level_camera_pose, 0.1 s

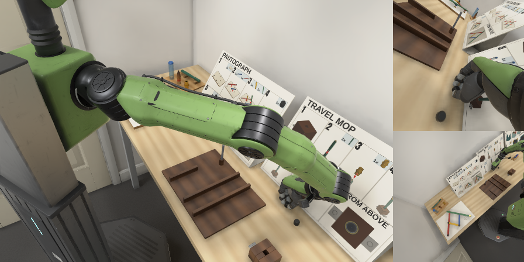R 290 738 535, 0 100 0, -36 0 93, 7, tips 15 35 124, 24 57 125, 5 56 125, -10 41 58. Base. Camera 755, 0 64 77, 100 0 0
R573684384500600500464500593007t500500500i500500500m500500500r500500500 B500500500

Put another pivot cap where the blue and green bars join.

R572682384500600500464500593000t502518493i498489496m500492496r500501499
